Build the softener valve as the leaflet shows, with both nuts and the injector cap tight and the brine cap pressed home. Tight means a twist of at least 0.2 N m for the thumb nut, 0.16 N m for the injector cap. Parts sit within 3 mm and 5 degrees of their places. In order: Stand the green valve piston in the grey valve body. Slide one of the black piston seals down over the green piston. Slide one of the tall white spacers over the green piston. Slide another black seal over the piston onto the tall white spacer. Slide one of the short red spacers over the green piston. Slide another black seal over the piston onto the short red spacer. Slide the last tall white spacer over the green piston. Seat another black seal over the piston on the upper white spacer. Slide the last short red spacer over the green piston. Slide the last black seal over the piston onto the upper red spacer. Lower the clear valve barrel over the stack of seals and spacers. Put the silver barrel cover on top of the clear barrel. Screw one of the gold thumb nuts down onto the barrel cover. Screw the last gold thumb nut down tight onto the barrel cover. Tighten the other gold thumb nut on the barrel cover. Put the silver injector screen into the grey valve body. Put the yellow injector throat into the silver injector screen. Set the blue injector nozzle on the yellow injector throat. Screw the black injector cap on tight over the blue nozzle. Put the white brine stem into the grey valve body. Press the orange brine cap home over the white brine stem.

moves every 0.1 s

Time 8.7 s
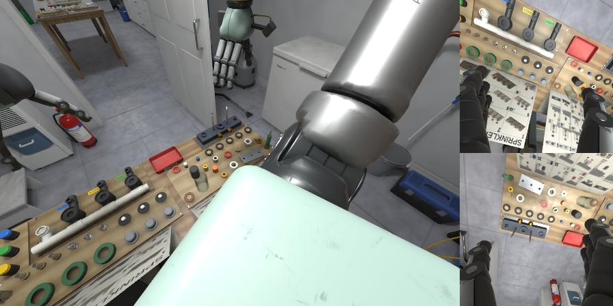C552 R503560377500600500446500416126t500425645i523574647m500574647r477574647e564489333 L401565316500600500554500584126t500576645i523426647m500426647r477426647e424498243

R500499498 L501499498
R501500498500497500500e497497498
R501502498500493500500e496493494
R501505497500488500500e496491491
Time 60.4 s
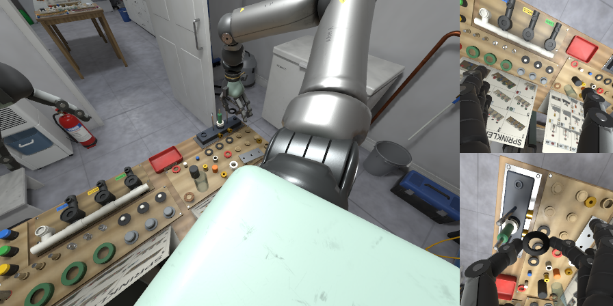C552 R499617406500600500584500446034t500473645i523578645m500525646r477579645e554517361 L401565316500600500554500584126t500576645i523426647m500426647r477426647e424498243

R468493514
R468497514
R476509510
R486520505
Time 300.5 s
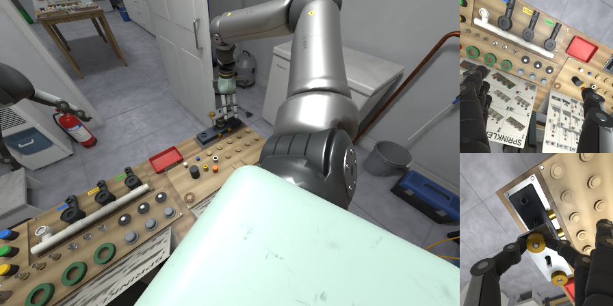C552 R494621418500600500523500403021t500479645i523586642m500519646r477586642e543524366 L401565316500600500554500584126t500576645i523426647m500426647r477426647e424498243

R501498499500532500500m500485495
R501498498500526500500
R501498498500518500500
R501498498500509500500
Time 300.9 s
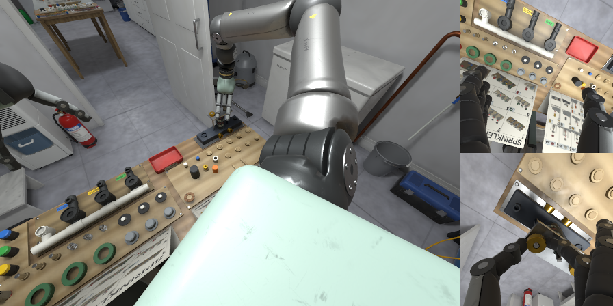C552 R494621418500600500477500403021t500480644i523586642m500519646r477586642e544526367 L401565316500600500554500584126t500576645i523426647m500426647r477426647e424498243

R501498498500503500500
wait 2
Rt500505499m500492498
Rt500501500m500499500
Rt500499500m500501500
hold
Rt500499500m500501500
R500499498
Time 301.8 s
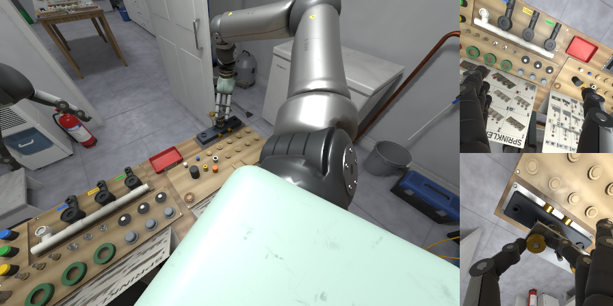C552 R494621418500600500475500403025t500478645i523586642m500521647r477586642e544526367 L401565316500600500554500584126t500576645i523426647m500426647r477426647e424498243

Rt500496500m500504500
Rt500496499
Rt500496499m500505499
Rt500499500
Ri500501499m500502500r500501499
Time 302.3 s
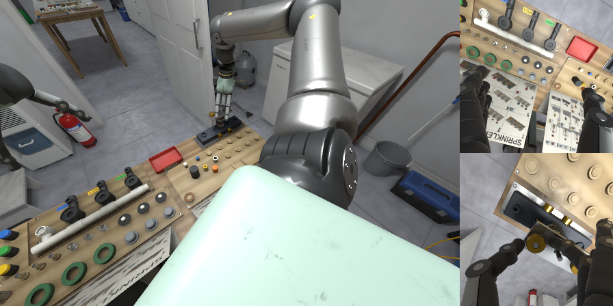C552 R494621418500600500475500403033t500474644i523586642m500525646r477586642e544526367 L401565316500600500554500584126t500576645i523426647m500426647r477426647e424498243

Ri500508494m500500501r500508494
R501496499t500499500i500509494r500509494
R501491500t500499500i500511492m500499500r500511492
R500490499500494500500i500510492r500510492e494492499
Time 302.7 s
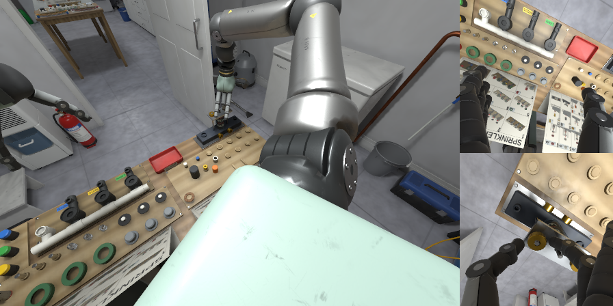C552 R494619419500600500476500403034t500474645i523596635m500525647r477596635e544525367 L401565316500600500554500584126t500576645i523426647m500426647r477426647e424498243

R501494498500484500500i500506495r500506495
R501498498500471500500i500507494r500504497
R501499498500459500500r500504497
R500498498501452500500i500503497r500504497
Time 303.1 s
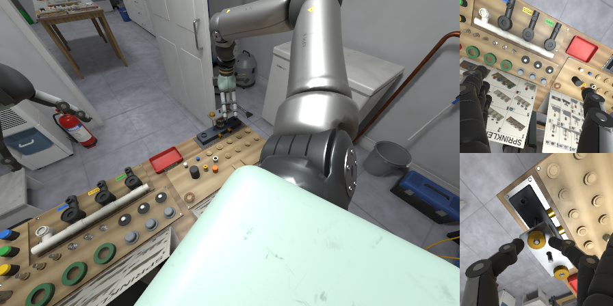C552 R494619418500600499525499403033t500473645i523602630m500525646r477600631e542522366 L401566316500600500554500584126t500576645i523426647m500426647r477426647e424498243

R501498498501450500500i500501499
R501498498500450500500
R501498499500450500500
R501499498500449501500
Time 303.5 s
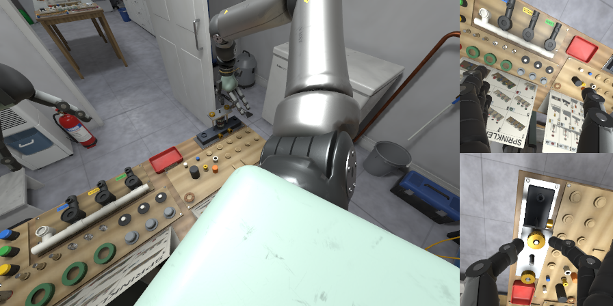C552 R494619419500600500586500448033t500473645i523602629m500525646r477602629e539516364 L401566316500600500554500584126t500576645i523426647m500426647r477426647e424498243

R501499498500449501500
R501499499501449500500
R500498499501449500500
R500498498500449500500
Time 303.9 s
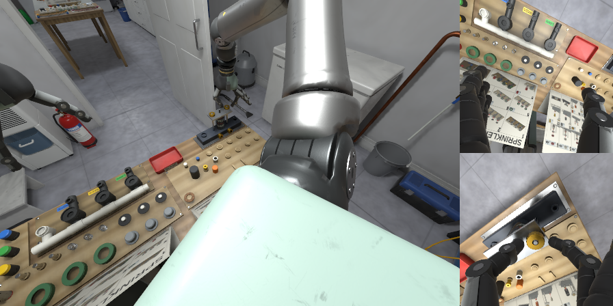C552 R494619419500600500597500523033t500473645i523602629m500525646r477602629e535511362 L401566316500600500554500584126t500576645i523426647m500426647r477426647e424498243

R500498498500450500500
R500499498500449500500
R501499498500449500500
R501498498500456501500
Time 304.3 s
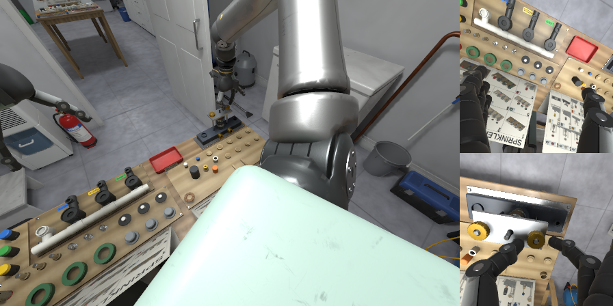C552 R494619418500600500555500584033t500473645i523602629m500525646r477602629e529505359 L401566316500600500554500584126t500576645i523426647m500426647r477426647e424498243

R501498498500466501500
R501500498501478500500e495501500
R500504498501491500500
R500506499500498500500
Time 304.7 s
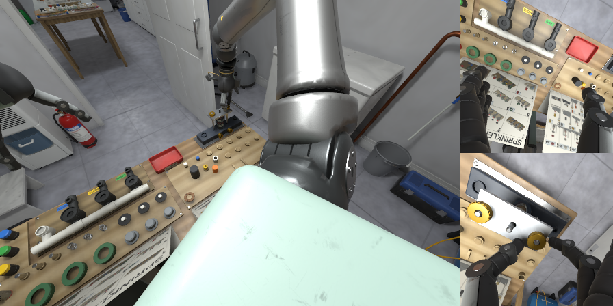C552 R494620418500600500530500595033t500473645i523602629m500525646r477602629e527504359 L401565316500600500554500584126t500576645i523426647m500426647r477426647e424498243

R500505499
R500503499
hold
hold
hold
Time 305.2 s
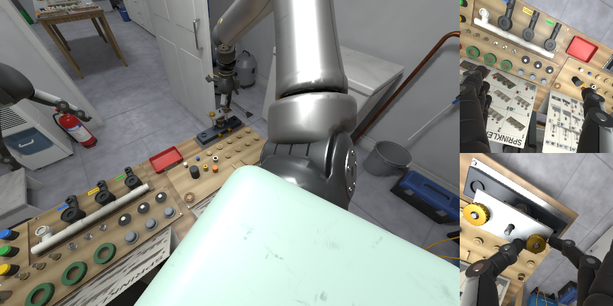C552 R494621419500600500530500595033t500473645i523602629m500525646r477602629e527505359 L401565316500600500554500584126t500576645i523426647m500426647r477426647e424498243

Rt500501500m500499500
Rt500504500m500496500
R501499499
Rt500504500m500496500
Rt500504500m500496500
Rt500504500m500500501
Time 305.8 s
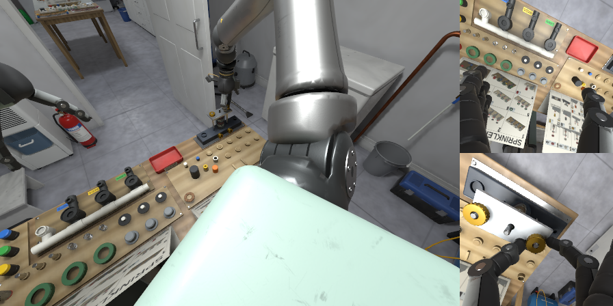C552 R494621419500600500530500595027t500477645i523602629m500521647r477602629e527505359 L401565316500600500554500584126t500576645i523426647m500426647r477426647e424498243

Rt500502500m500496499
Rt500507498i500497503m500487496r500496504
Rt500512495i500494505m500479491r500494505
Rt500514494i500494505m500479491r500494505
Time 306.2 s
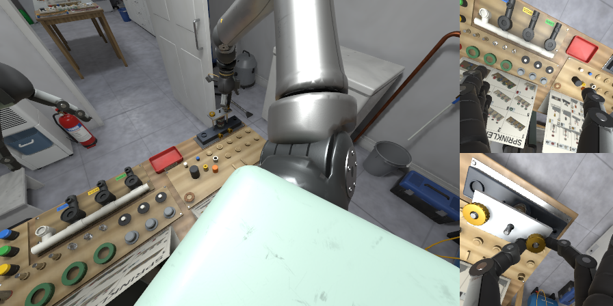C552 R494621419500600500530500595023t500478645i523602630m500519646r477601630e527505359 L401565316500600500554500584126t500576645i523426647m500426647r477426647e424498243

Rt500515495i500494505m500479492r500494505
Rt500515495i500494505m500480492r500494505
Ri500494505r500493505
Ri500494504
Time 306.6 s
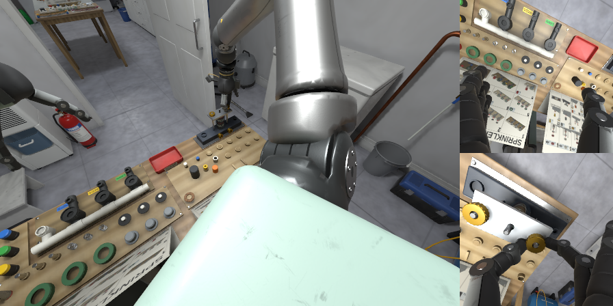C552 R494621419500600500530500595021t500479644i523593637m500518646r477593637e527505359 L401565316500600500554500584126t500576645i523426647m500426647r477426647e424498243

hold
Rt500514495i500497502r500495503
Ri500495503r500495503
R500499499500503500500
R500499499500507500500i500497502r500496502
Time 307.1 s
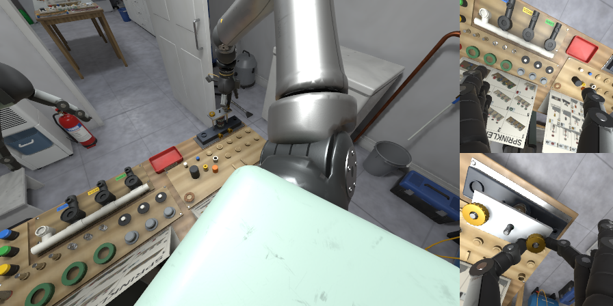C552 R494621419500600500531500595021t500479644i523587641m500518646r477586641e527505359 L401565316500600500554500584126t500576645i523426647m500426647r477426647e424498243

R501499498500511500500i500497501r500497502
R500499498500514500500
R500499499500515500500r500497501
R500499499501515500500i500496502r500499500
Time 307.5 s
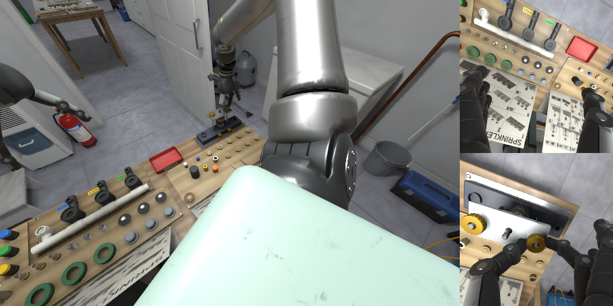C552 R494621418500600499547500588021t500479644i523583643m500518646r477583643e528506360 L401565316500600500554500584126t500576645i523426647m500426647r477426647e424498243

R500498499501512500500
R500499499500509500500i500495502r500498501
hold
hold
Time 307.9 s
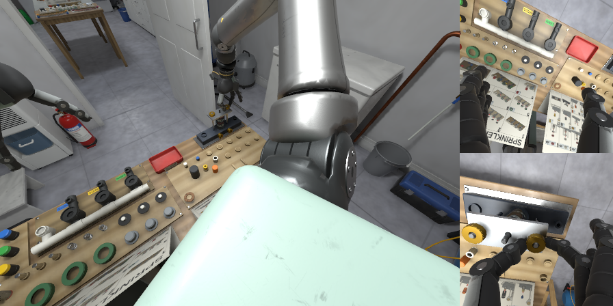C552 R494621418500600500561500579021t500479644i523579645m500518646r477581644e529507360 L401565316500600500554500584126t500576645i523426647m500426647r477426647e424498243

R500498499500504500500
R500498499500508500500
R500499499501512500500
R500499499501515500500
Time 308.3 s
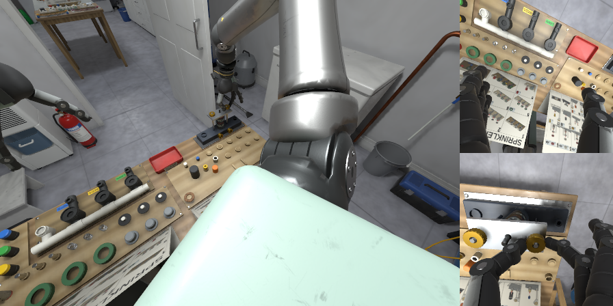C552 R494621418500600500567500574021t500479644i523578645m500518646r477580645e530507361 L401565316500600500554500584126t500576645i523426647m500426647r477426647e424498243

R500499499500516500500
R500499499500516500500
R500499499500513500500
R500498499500509500500
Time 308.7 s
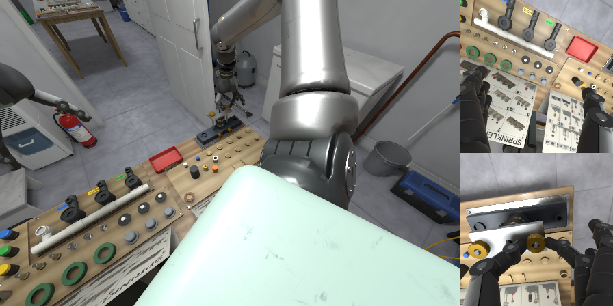C552 R494621418500600500583500556021t500479644i523578645m500518646r477580645e532509361 L401565316500600500554500584126t500576645i523426647m500426647r477426647e424498243

R501498499500505500500
hold
hold
R500499499501504500500
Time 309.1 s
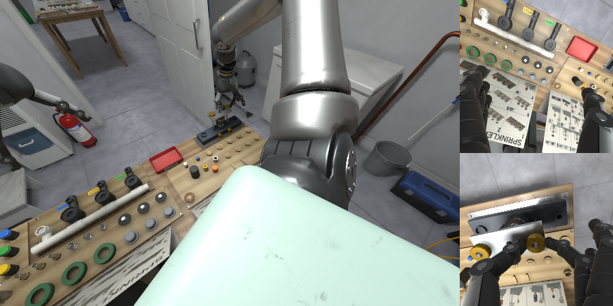C552 R494621418500600499586500551021t500479644i523578645m500518646r477580645e532509361 L401565316500600500554500584126t500576645i523426647m500426647r477426647e424498243

R500499499501508500500
R501499499500512500500
R500499499500515500500
R500499499500516500500
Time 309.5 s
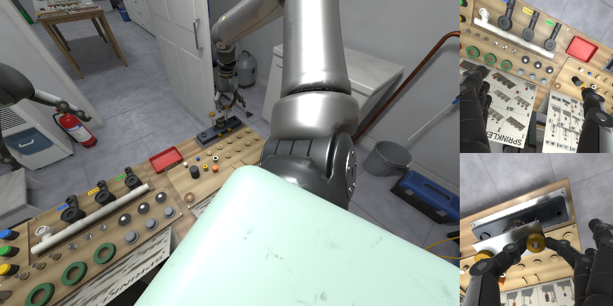C552 R494621418500600500592500538021t500479644i523578645m500518646r477580645e533510362 L401565316500600500554500584126t500576645i523426647m500426647r477426647e424498243

R500499499500516500500
R501499499500513500500
R501499499500510500500
hold
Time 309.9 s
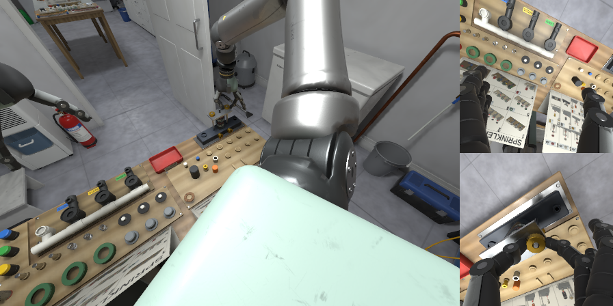C552 R494621418500600499599500516021t500479644i523578645m500518646r477580645e535512363 L401565316500600500554500584126t500576645i523426647m500426647r477426647e424498243

hold
R501499499501504500500
R501499499501508500500
R501499499500512500500
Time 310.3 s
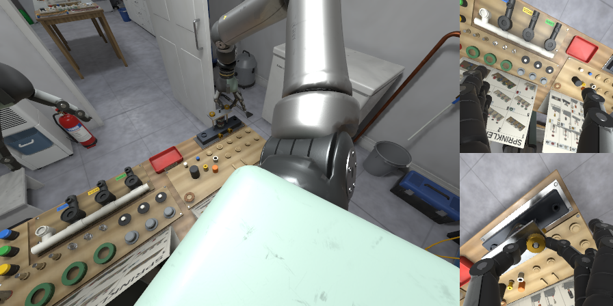C552 R494621418500600500600500509021t500479644i523578645m500518646r477580645e536512363 L401565316500600500554500584126t500576645i523426647m500426647r477426647e424498243

R501499499500515500500
R501498499500516500500
R501498499500516500500
R501499499500514500500
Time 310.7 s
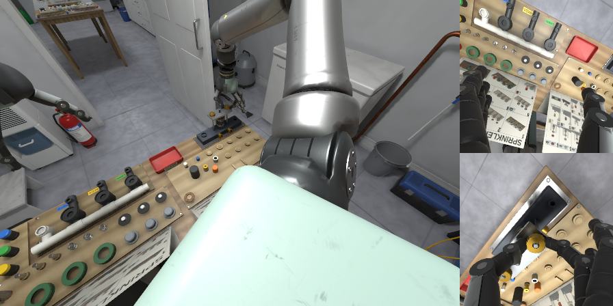C552 R494621418499600500599500486021t500479644i523578645m500518646r477580645e537513363 L401565316500600500554500584126t500576645i523426647m500426647r477426647e424498243

R501499499500510500500
R501499499500505500500
hold
hold
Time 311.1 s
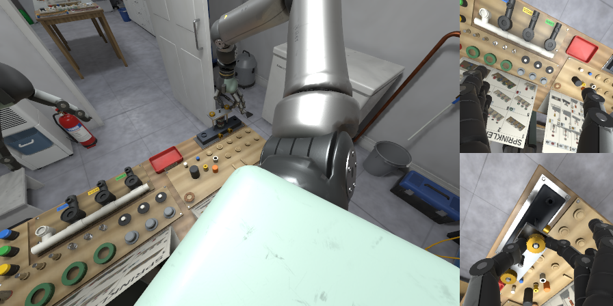C552 R494621418499600500597500476021t500479644i523578645m500518646r477580645e538514364 L401565316500600500554500584126t500576645i523426647m500426647r477426647e424498243

R501499499500503499500
R501499499500507499500
R501499499500512500500
R501499499500515500500
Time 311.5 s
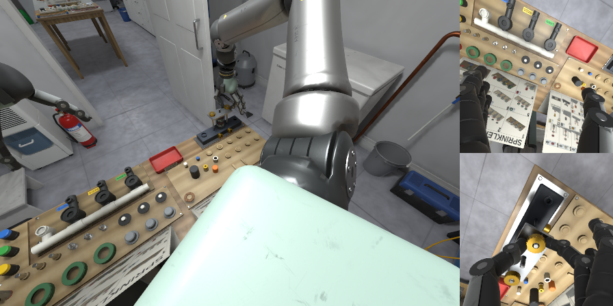C552 R494621418500600499595500469021t500479644i523578645m500518646r477580645e538515364 L401565316500600500554500584126t500576645i523426647m500426647r477426647e424498243

R501499499500517500500e502508503
R501499499501517500500
R501499499501513500500
R501499499500509500500
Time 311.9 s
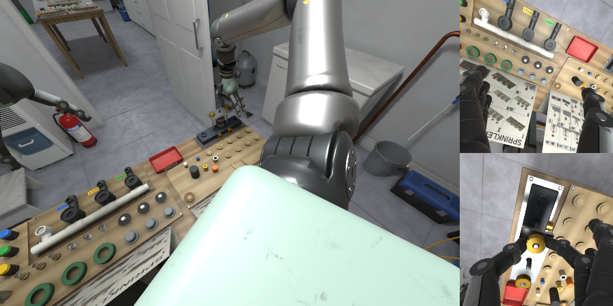C552 R494621418500600500585500447021t500479644i523578645m500518646r477580645e540517364 L401565316500600500554500584126t500576645i523426647m500426647r477426647e424498243

R501499499500505500500
hold
Rt500515495m500481493r500499500
hold
R501499499500501500500
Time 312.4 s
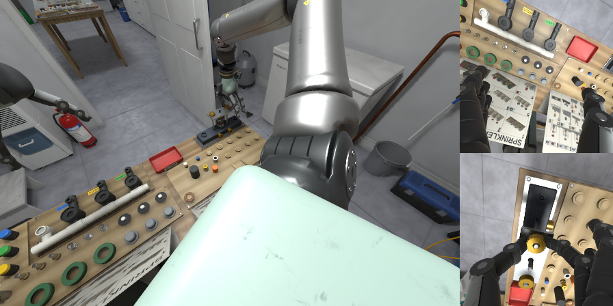C552 R494621418499600500581500442021t500480644i523578645m500518646r477578645e540517365 L401565316500600500554500584126t500576645i523426647m500426647r477426647e424498243

R501499498500504500500
R501499498500507500500
R501499499500511500500t500513495m500482493r500499500
R501499499500515500500t500508497i500499500m500489497
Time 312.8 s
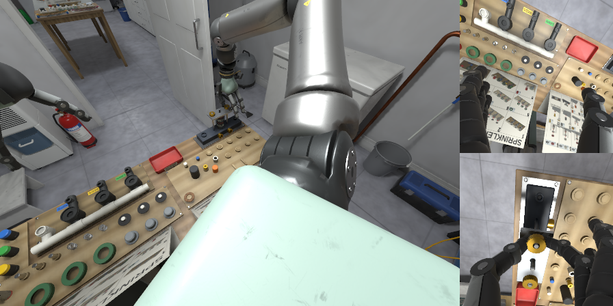C552 R494621418500600499575500434021t500480644i523578645m500518646r477578645e540518365 L401565316500600500554500584126t500576645i523426647m500426647r477426647e424498243

R501499499500517500500t500509497m500487496
R501499499500516500500t500511496m500485495
R501499498500513500500i500501500
R501499498500510500500t500510496
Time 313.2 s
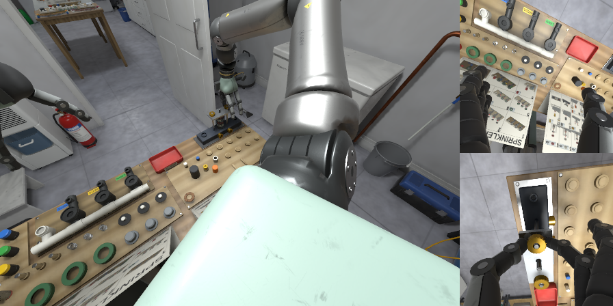C552 R494621418500600499557500418021t500480644i523577645m500519646r477577645e541519365 L401565316500600500554500584126t500576645i523426647m500426647r477426647e424498243

hold
Rt500507498m500490497
Rt500508497m500488496
Rt500507498m500490497
R501499498501501500500t500505498i500499501m500494498
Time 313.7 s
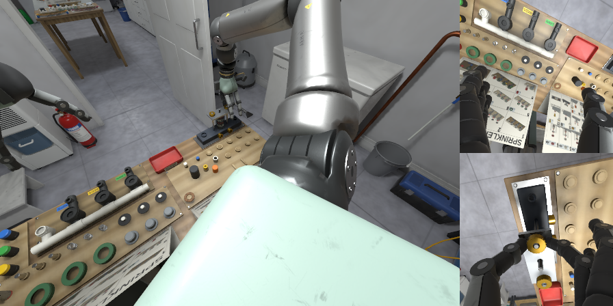C552 R494621418500600499554500416021t500479644i523578645m500519646r477577645e541520365 L401565316500600500554500584126t500576645i523426647m500426647r477426647e424498243

R501499498501504500500t500506498i500501500m500493498r500501500
R501499498500508500500t500505498i500502499m500494498r500503499
R501499498500512500500
R501499498500515500500t500506498m500493498
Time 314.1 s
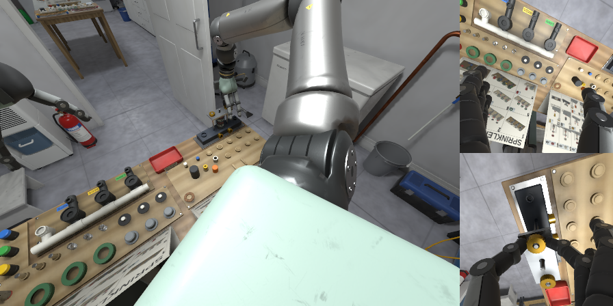C552 R495621418500600500544500410022t500479644i523579645m500519646r477579644e542520365 L401565316500600500554500584126t500576645i523426647m500426647r477426647e424498243

R500499498500516500500t500508497m500491497
R501499498500516500500t500507498i500499500m500493498r500499501
R501499498500513500500r500498501
R500499499500510500500t500508498m500492498
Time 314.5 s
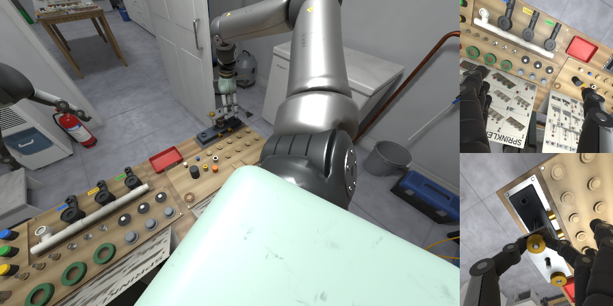C552 R494621418500600499525500403022t500479644i523579644m500519646r477580644e542521366 L401565316500600500554500584126t500576645i523426647m500426647r477426647e424498243

Rt500509497i500499501m500489497
Rt500510497m500487496
R501499498t500508497m500489497
Rt500506498m500493498
R501499498500501500500
